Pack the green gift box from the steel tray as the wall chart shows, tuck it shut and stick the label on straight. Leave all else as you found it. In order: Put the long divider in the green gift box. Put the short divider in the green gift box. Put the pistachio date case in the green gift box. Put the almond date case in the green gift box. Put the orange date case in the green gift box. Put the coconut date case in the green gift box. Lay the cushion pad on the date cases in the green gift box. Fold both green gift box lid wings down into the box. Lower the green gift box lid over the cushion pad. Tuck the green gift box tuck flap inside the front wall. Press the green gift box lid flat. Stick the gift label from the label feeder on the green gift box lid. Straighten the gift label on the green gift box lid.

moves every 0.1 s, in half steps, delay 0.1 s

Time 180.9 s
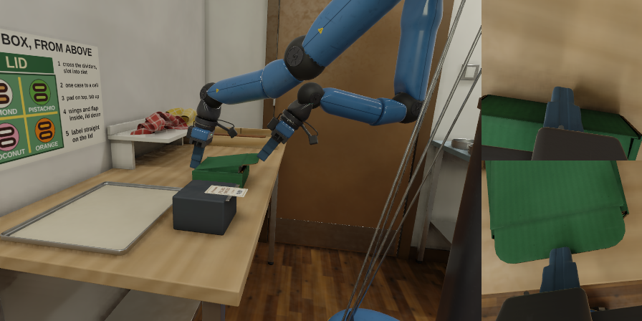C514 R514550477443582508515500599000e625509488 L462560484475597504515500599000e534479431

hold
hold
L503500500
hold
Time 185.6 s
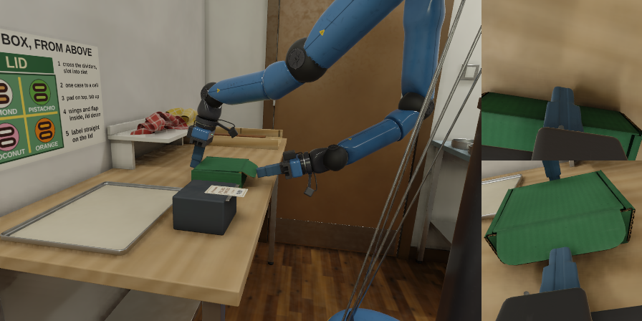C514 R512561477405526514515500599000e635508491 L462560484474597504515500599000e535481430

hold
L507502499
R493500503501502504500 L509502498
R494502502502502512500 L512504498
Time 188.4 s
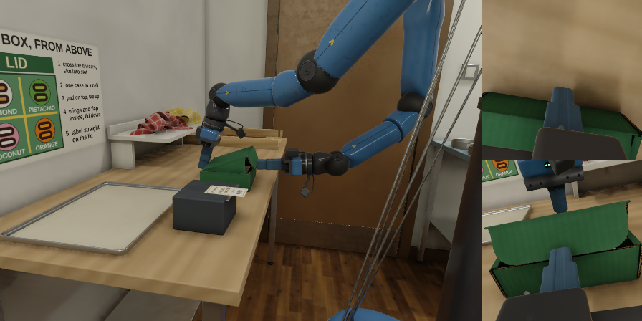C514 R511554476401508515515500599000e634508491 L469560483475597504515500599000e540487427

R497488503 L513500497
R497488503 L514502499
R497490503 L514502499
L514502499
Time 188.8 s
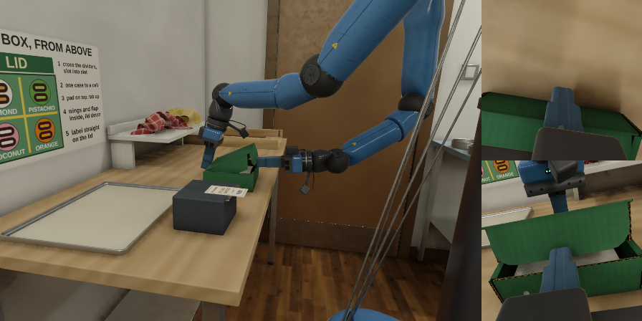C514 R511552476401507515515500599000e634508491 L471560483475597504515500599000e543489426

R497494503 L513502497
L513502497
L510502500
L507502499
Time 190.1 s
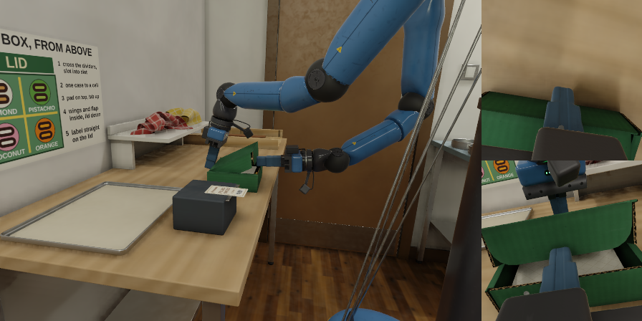C514 R511552476401507515515500599000e635508491 L474559483474597504515500599000e546491424

L504488499
L504490499
L504488499
L507488499
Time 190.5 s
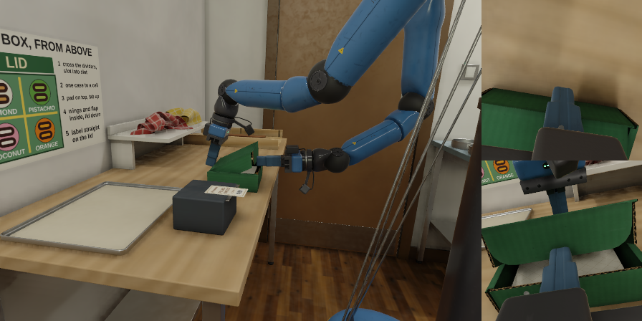C514 R511552476401507515515500599000e635508491 L475557482474596504515500599000e546492424

L506488501499502496500
L507492499
L510494497499500496500
L513494497499500493500
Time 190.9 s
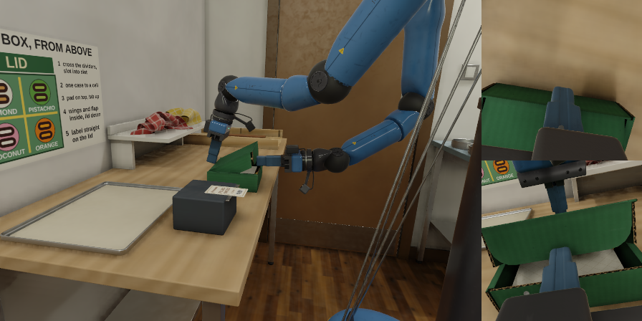C514 R511551477401507515515500599000e635508491 L476555482475597504516500599000e547492424

L512494498499500493500
L512496498498500494500
L512496498498500494500
L512494498501500494500
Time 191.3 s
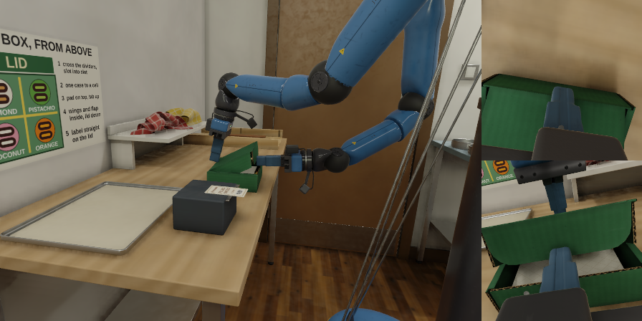C514 R511551477401507515515500599000e635508491 L478553482480598503516501599000e547492424

L513494497501500494500
L513494497498500494500
L512496498498500494500
L512496498499500493500
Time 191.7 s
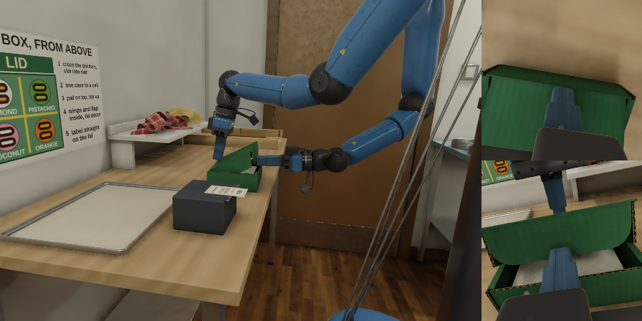C514 R511551477401507515515500599000e635508491 L481552481484599502516500599000e547493423

L512496498
L507498499
L503500500499500498500
hold
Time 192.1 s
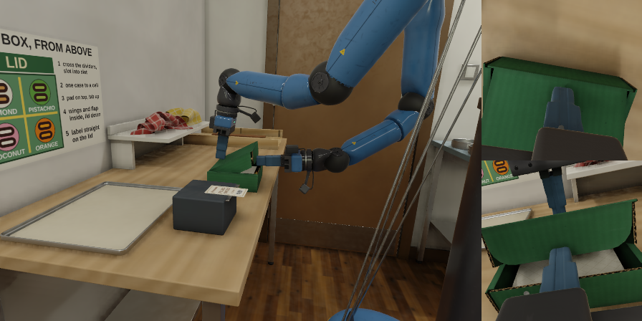C514 R511551477401507515515500599000e635508491 L483551481487599502516500599000e547493423

hold
R500500500 L502502499
R502502499 L502504499500500497500
R503502500 L504506499499500496500
R503502500 L504508499499500496500
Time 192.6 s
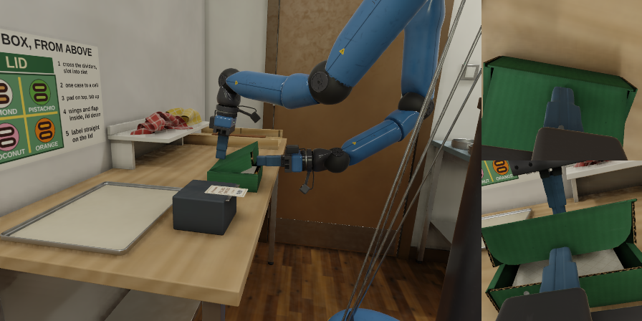C514 R511552477401507515515500599000e635508491 L483551481488599502516500599000e547492424

R503502500 L504510499499500493500
L503512497
R500500500 L506512498499500496500
L506514498498500494500
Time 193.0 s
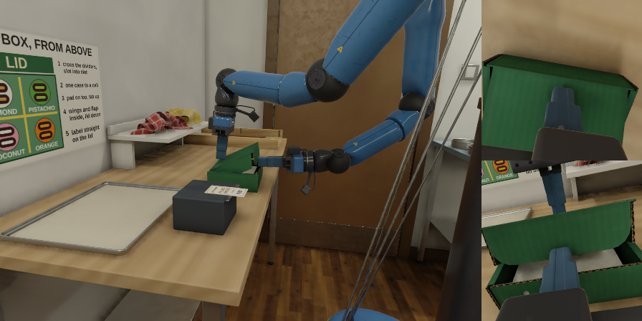C514 R512552477401507515515500599000e635508492 L483552481491600501516500599000e545491424

L506516498498500494500
L506518498498500494500
L506518498
L503516497500500497500
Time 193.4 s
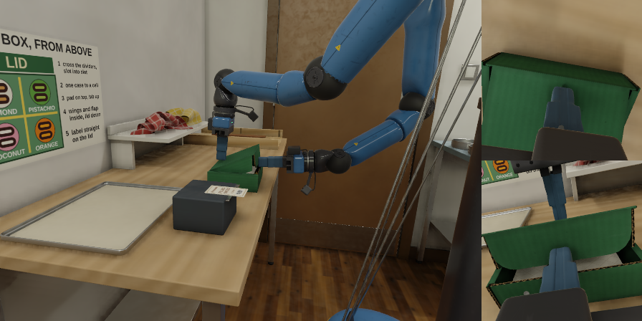C514 R513552476401507515515500599000e635508492 L484552481494600500516500599000e544490425

L503512497
hold
hold
L503514497499500498500
hold
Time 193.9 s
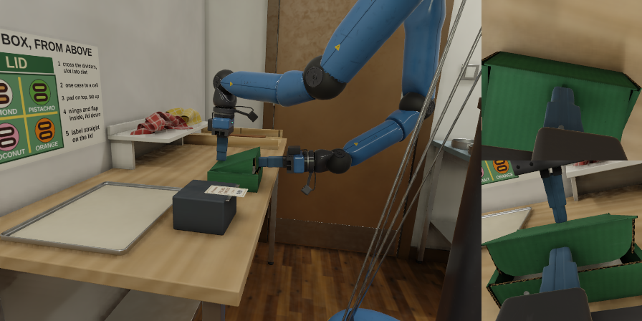C514 R513552476401507515515500599000e635508492 L484553481495600501516500599000e544490425

L504516499499500496500
L504518499
L506520498
L506520498497500497500
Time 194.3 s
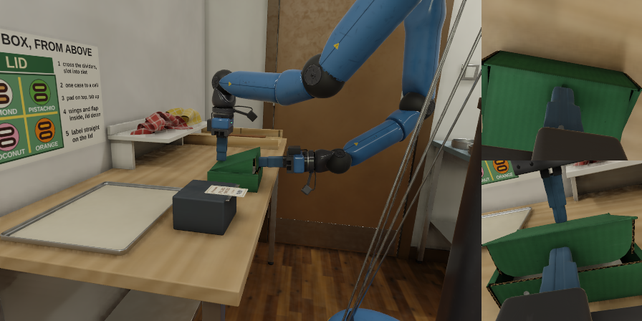C514 R513552476401507515515500599000e635508492 L484553481497600501516500599000e543489426

L506522498
L506522498499500496500
hold
hold
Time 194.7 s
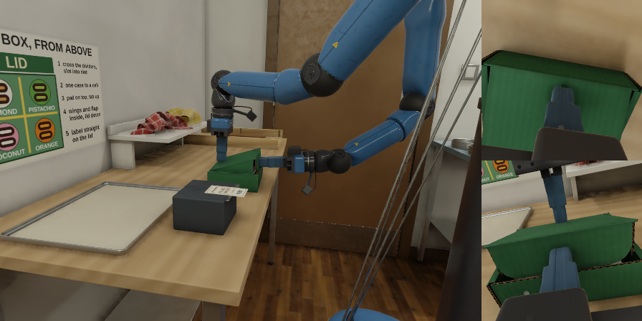C514 R513552476401507515515500599000e635508492 L484553481499600500516500599000e542488426

R496498501
R497500500
R500500500
R500498500
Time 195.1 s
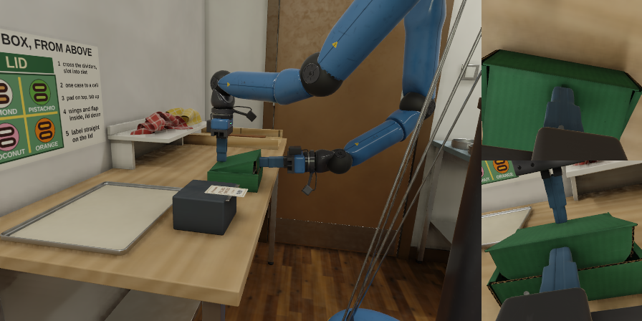C514 R513552476401507515515500599000e635508492 L484554481499600500516500599000e542488426

R503500500 L503518497
R506500501
R510498500
R514492499500500497500 L502508499
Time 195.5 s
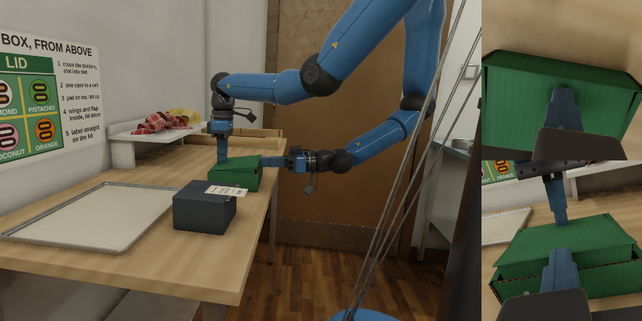C514 R514552476401507515515500599000e636508492 L484555481500600500516500599000e542489426

R517482499498500488500
R517476499498500478500
R509474498496500473500
R500474500496500473500
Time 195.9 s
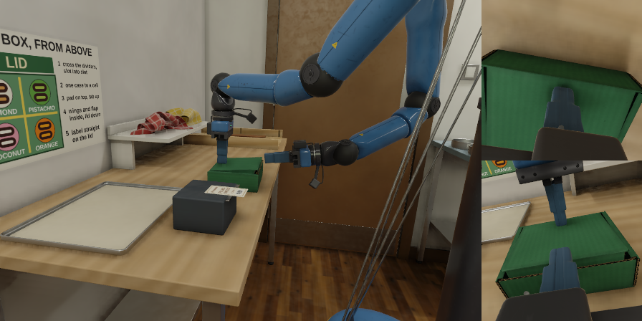C514 R518548476402516515516500599000e642506495 L484555481499600500516500599000e542489426

R494476502496500473500
R488478502496500470500
R486482501495500468500
R478488502495500465500
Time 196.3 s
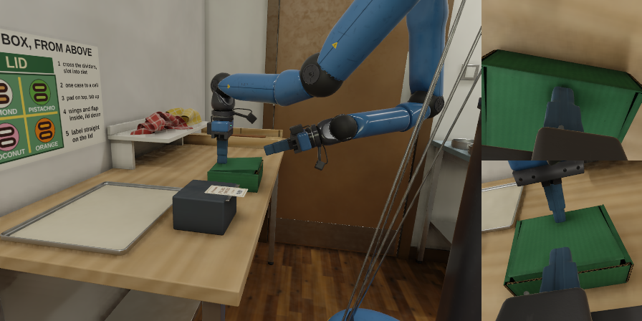C514 R517543476408537515516500599000e644506495 L484555481499600500516500599000e542489426

R476494502494498464500
R474500500495498468500
R476504502496500473500
R480506504496500480500
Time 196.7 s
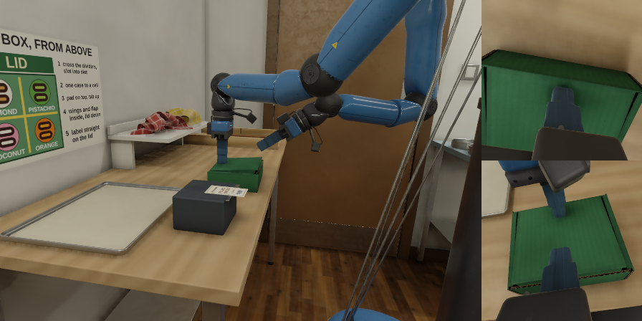C514 R512541477420559512515500599000e635508491 L484555481499600500516500599000e542489426

R486506501499500486500
R493504501499500493500
hold
hold
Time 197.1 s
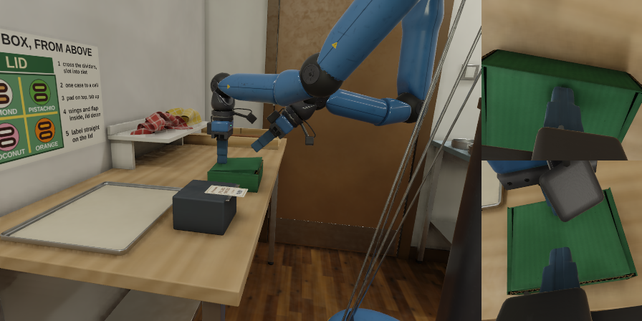C514 R509542477428568511515500599000e629509488 L484555481500600500516500599000e542489426

hold
R498504501
R498508501
R497510500
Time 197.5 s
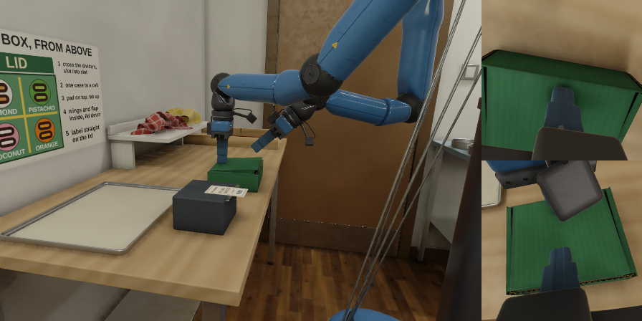C514 R508543477428568511515500599000e629509488 L484555481499600500516500599000e542489426

R497512500
R497512500
R498510501
R500510500
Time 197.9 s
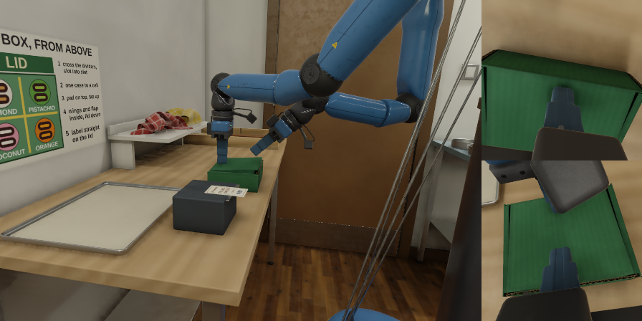C514 R508545477428568511515500599000e628509488 L484555481499600500516500599000e542489426

R500512500
R500512500
R500510500
R500510500
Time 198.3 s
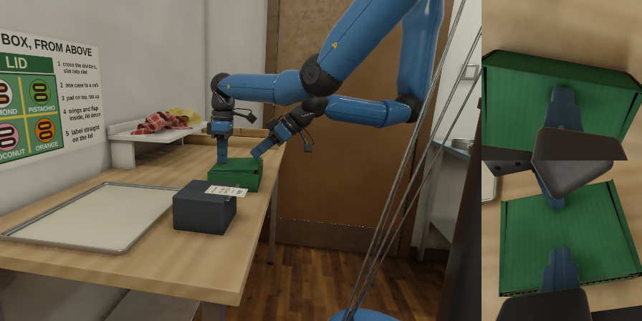C514 R508548477428568511515500599000e628509488 L484555481499600500516500599000e542489426

R500512500
R500512500
R500512500
R500512500
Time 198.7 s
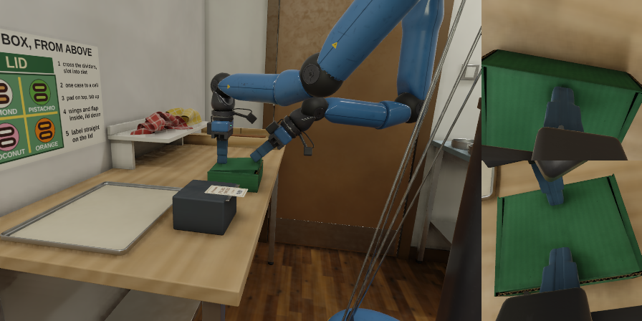C514 R508550477428568511515500599000e628509488 L484555481499600500516500599000e542489426

R500510500
R500510500
R500510500
R500508500
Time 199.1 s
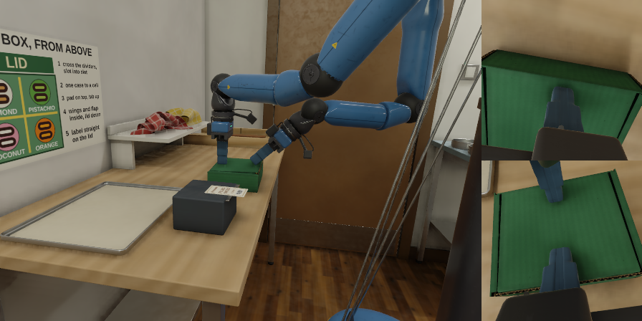C514 R508552477428568511515500599000e628509488 L485556481499600500516500599000e542489426

R500506500
R500506500
R500506500
R500506500
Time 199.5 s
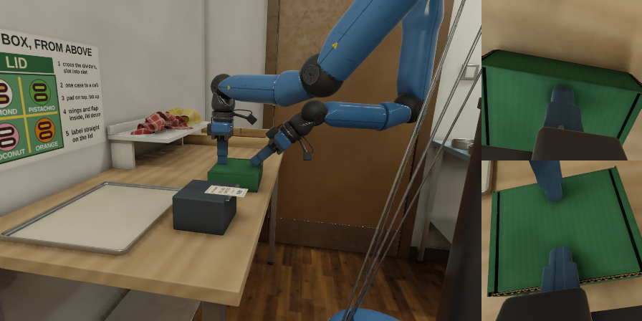C514 R508554477428568511515500599000e628509488 L485556481499600500516500599000e542489426

R500506500
R500506500
hold
hold
R500492500500500497500 L499486498501498502500
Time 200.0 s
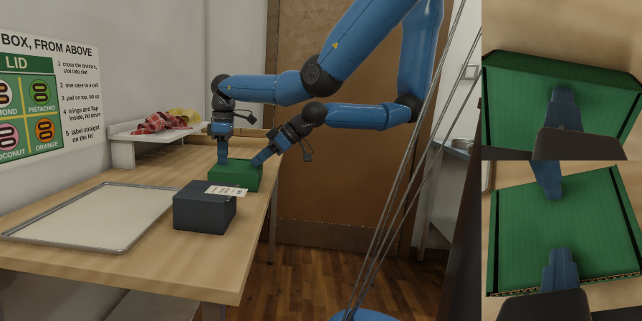C514 R508554477427568511515500599000e628509488 L485556481499600500516500599000e542489426

R503480500 L499472496500496503514
R504464502499500496500 L501462492499494506507
R511458507 L503456487501494507509
R515458521499500496500 L502458480502492509500
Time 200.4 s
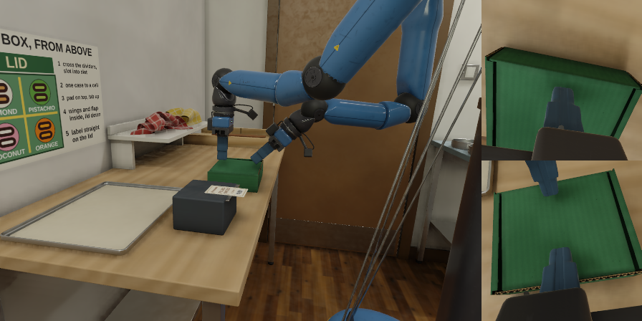C514 R509550477429570511515500599000e628509488 L484551480497600500513500599000e544491424

R519462536499500493500 L503464469503490510507
R521466545499500493500 L505464449506488513500
R520472548499500493500 L508464430508484517504
R522476546499500493500 L511468412512482518500
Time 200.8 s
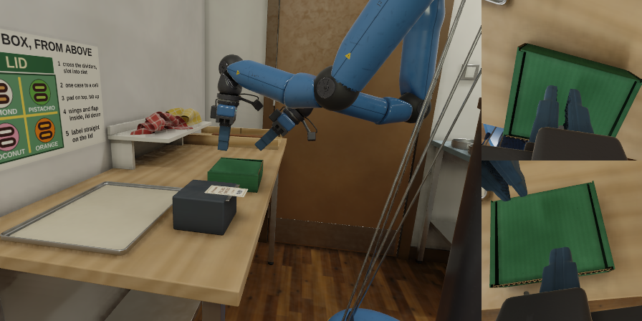C514 R513542485432573510515500599000e631509488 L485542473488599503506498600012e550497417

R522480544499500493500 L515472403514480520503
R519486536 L516482408514478520500
R514492527500502497500 L514492419514478517500
R507498515 L514498432514478514500
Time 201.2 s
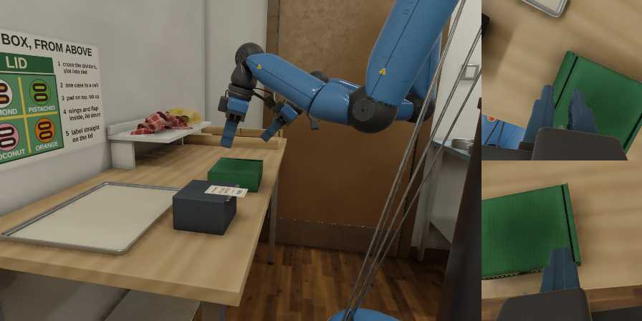C514 R517537494436576509515500599000e633508487 L488535453473596510492487599019e564506401

L515500442514476512503
L514500445514476512500
L516498446516476510500
L517498448516474510500
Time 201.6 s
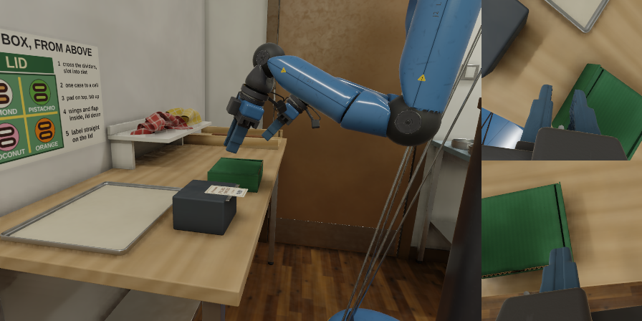C514 R518537496436577510515500599000e634508486 L492535439461591515476475594022e578509390

L517498451516474510500
L518496455518474509500
L517496458518474509505
L517498458518474509500
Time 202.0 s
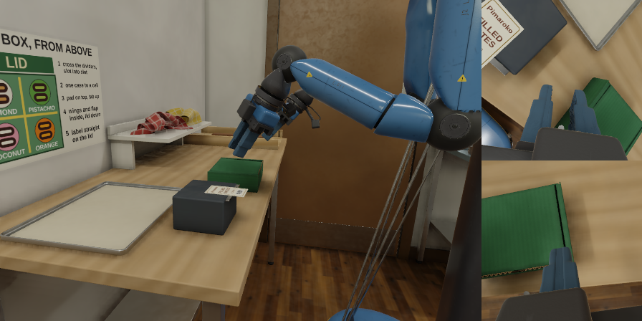C514 R518537496436577510515500599000e634508486 L496534428452586518461460583022e591509382

L516500459518474509500
L515498462519476511500
L517498461519476511500
L518502462519476511497
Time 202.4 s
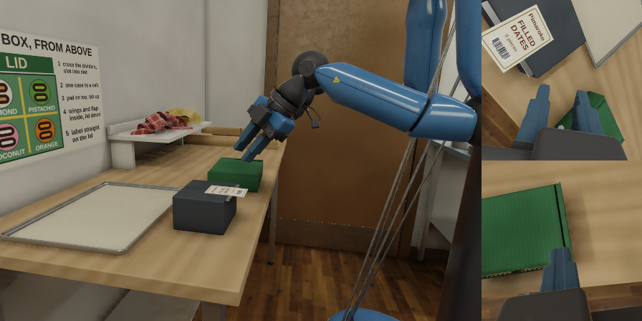C514 R518537496436577510515500599000e633508486 L499534419442579519449446568027e605506377

L517506463519476511500
L515506465520476509500
L516508466520476509500
L518510468519478511500
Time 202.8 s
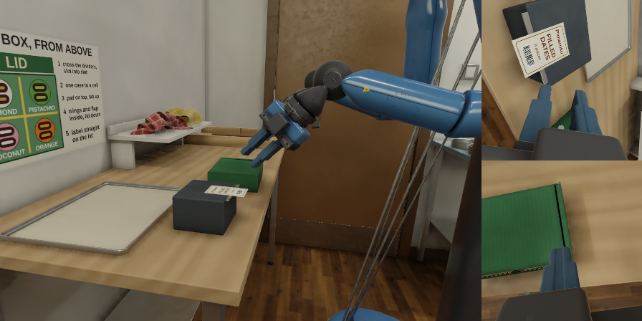C514 R518537496436577510515500599000e634508486 L503535411433572519443434548024e618502375

L516510472520480512500
L515510477518482513500
L513512482516486513500
L512516486516490513500
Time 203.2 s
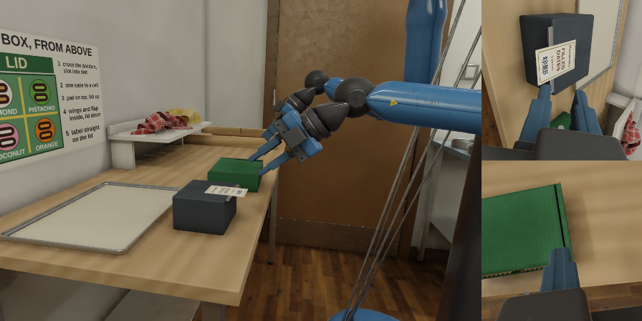C514 R518537496436577510515500599000e633508486 L506537405424562518443423528024e629496376

L510518490514490514500
L508520491513490516500
L508522491514492517500
L496524488509492521500
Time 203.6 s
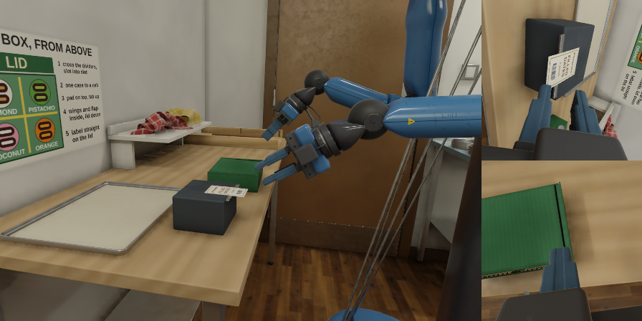C514 R518537496436577510515500599000e634508486 L509541402416552518450415515024e634493376

L482522487503492523500
L481516492502494519500
L489510496503496516500
L494508502503500513500
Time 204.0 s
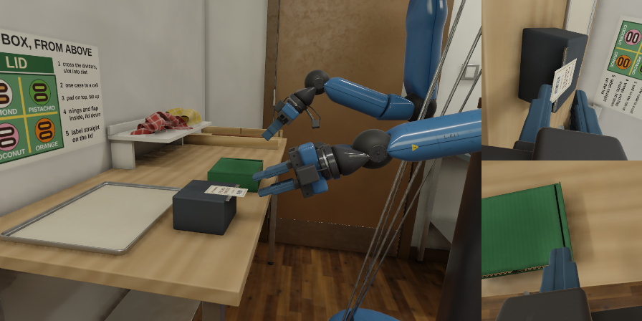C514 R518537496436577510515500599000e634508486 L506546400409537516464407508024e633494378

L494508505503502513500
L493510498501498514500
L493512495502496522500
L497514503504500527500
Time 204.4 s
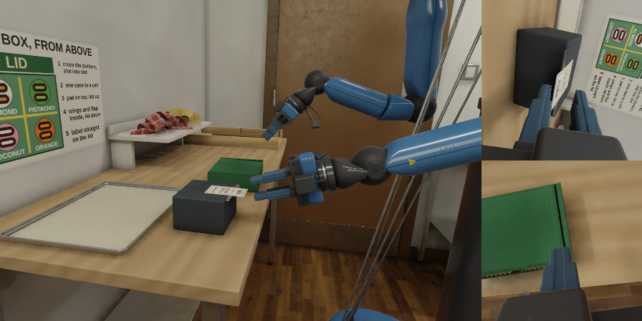C514 R518537496436577510515500599000e633508486 L505548400405527516474404506024e631496378

L503512507506504526500
L508510509506506523500
L510506510505506519500
L509504508506504513500
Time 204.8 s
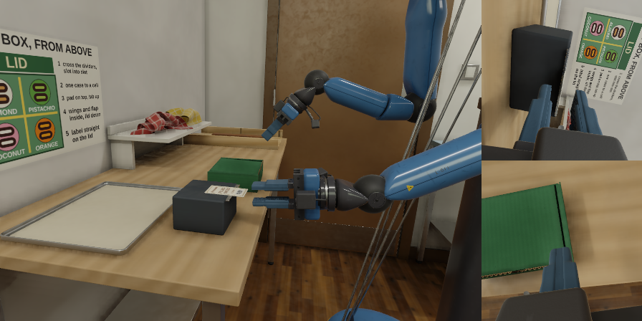C514 R518537496436577510515500599000e633508486 L505550401402507519494400503024e626498379

L504500505
hold
hold
L500500500500500500503
